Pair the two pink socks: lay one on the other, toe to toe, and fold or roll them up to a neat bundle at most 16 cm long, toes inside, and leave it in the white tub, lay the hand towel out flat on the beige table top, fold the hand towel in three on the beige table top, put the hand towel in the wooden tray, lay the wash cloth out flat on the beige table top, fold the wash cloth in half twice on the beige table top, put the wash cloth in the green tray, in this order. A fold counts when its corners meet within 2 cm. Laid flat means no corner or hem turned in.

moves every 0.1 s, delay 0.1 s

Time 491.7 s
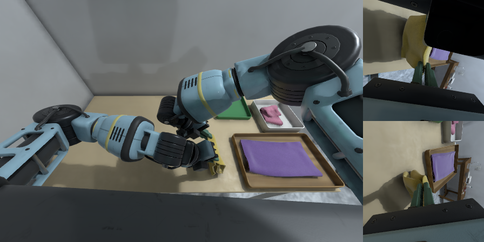C552 R526613312571571497571429506005e548532296 L528613288569570515570429507008e414572296 E503552

R483504500 L483504498
R485504500 L485503499
R488504499 L489502499
L494501499
R499500500
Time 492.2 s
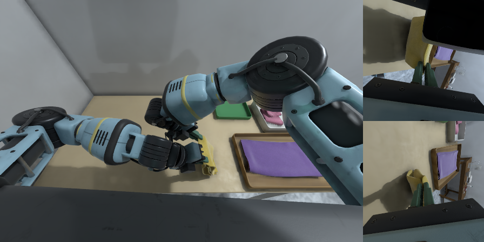C552 R518615311571571497571429506005e542535295 L521614288569570515570429507008e407572294 E503552

hold
hold
hold
hold
hold
hold
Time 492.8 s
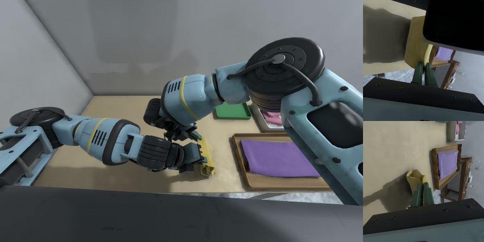C552 R518615311571571497571429506005e542534295 L520614288569571515570429507008e407572294 E503552

R500499500 L500499500
R500494500 L500494500
R501488499 L500488499
R502485498500501501500 L499486498500502501500
R502486498500503502500 L498487496500504502500
R503487497500506503500 L498489495500505503500
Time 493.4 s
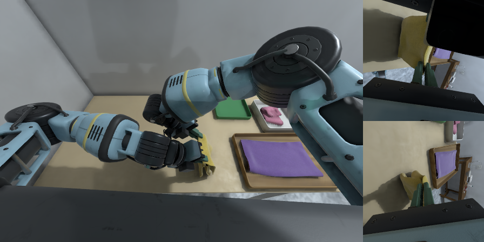C552 R519610311570572497572430505005e543531295 L520609287569571514571430505008e407569295 E503552

R503489495500508503500 L497490494499507503500
R504492494500509504500 L497491493500510504500
R505494493500510504500 L496493493500511504500e501477504
R505496491500511505500 L496496492500511505500
R505497490501512505500 L496498492501512505500
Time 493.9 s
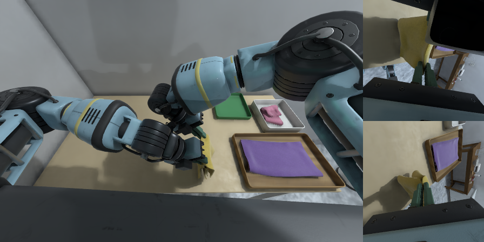C552 R521605307562577485577437492005e552527295 L518605283564577502577436492008e408556298 E503552

R505499490501513505500 L496499491501513505500
R505500489501514506505 L495499491501513506500
R505501488501514506500 L496499492501514506500
R506501487502514506500 L496499492502514506500
R506500487502514506500 L495499491503514506500
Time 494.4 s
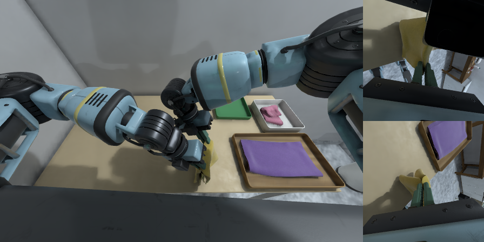C552 R524605300548584473578446470005e564525295 L516604279554583489578445471008e411549300 E503552

R505499487502514506500 L495500492503515506500
R505499487503514505500 L496501492503515506500
R505500487503514505500 L496501492503514506500e511490503
R505500487503514505500 L496500492503514505500
R506500487503513504500 L496500493503513504500
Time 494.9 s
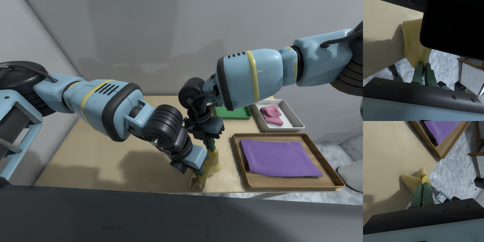C552 R527605294532589467573455449005e575523294 L514605275542589481574454450008e415546301 E503552

R505501487503513504500 L496500494503513504500
R504500487503513504500 L497500495503513504500
R504500488503512503500 L497500494503512503500
R504500488502511502500 L498500494503511502500
R503500488502510502500 L497499496503511502500
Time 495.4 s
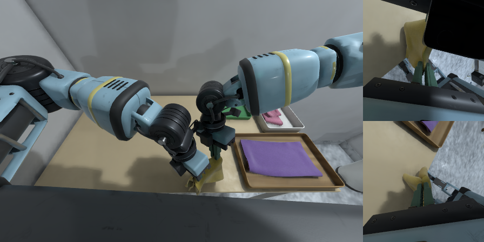C552 R529605286517593466561463430004e587521290 L512605271531592477561463430008e421543302 E503552

R503500490502510502500 L498499497502510502500
R503500491501509501500 L498499497501508501500e505495501
R502500492501507500500e506495496 L499500497501507500500
R501500496500504500500 L499500498
R500499499
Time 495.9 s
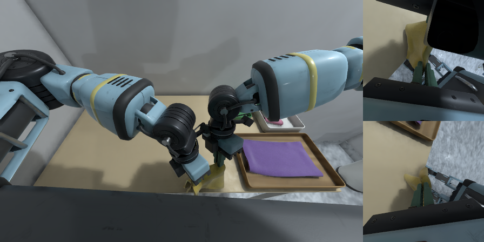C552 R530605282511594467551466421004e592519288 L511604269526593476551465421008e423541302 E503552

hold
hold
hold
B499500496
B497501485
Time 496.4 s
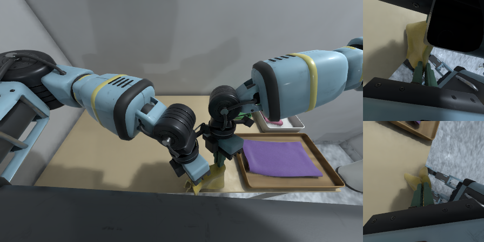C552 R531605282511593466551465421004e592519288 L511604269526593476551465422008e423541302 E503552

B495503468
B493505453
B490506442
B489507435
B489508431
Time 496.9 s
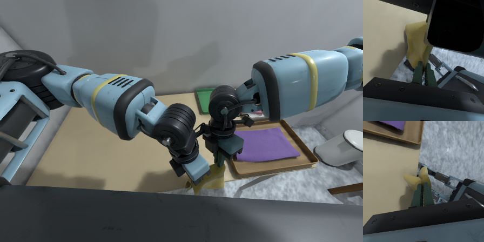C552 R531605282511593466551465421004e592519288 L511604269526593476551465422008e423541302 E503552

B489507434
L499500500500501500500 B490506441
L500500500 B492505451
B494504465
B497502481
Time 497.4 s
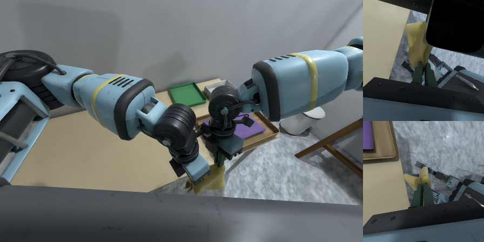C552 R531605282511594466551466421004e591519290 L511604269526593476551465421008e422541302 E503552

hold
hold
hold
hold
hold
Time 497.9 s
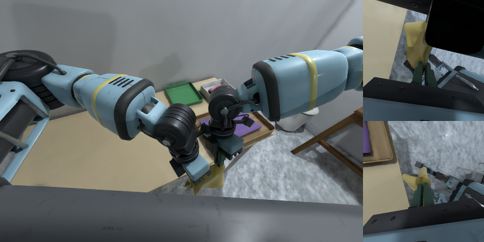C552 R531605282511593466551465421004e592519288 L511604269526593475551465421008e423541302 E503552

hold
hold
hold
hold
hold
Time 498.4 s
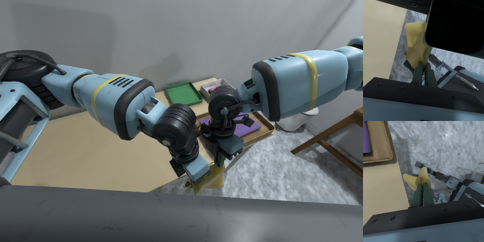C552 R531605282511593466551465421004e592519288 L511604269526593475551465421008e423541302 E503552

hold
hold
hold
R503505497 L503506497
R506512494 L505513494
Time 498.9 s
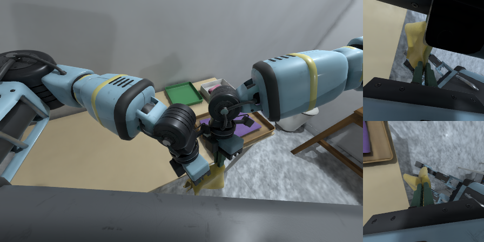C552 R531606281511593466551465421004e593519288 L511605269526593476551465421008e424542303 E503552

R506519494 L505519493
R504523496 L503523495501501500500
R502527498501500500500 L501527498
R500529501 L501529501
R499529504 L499529504
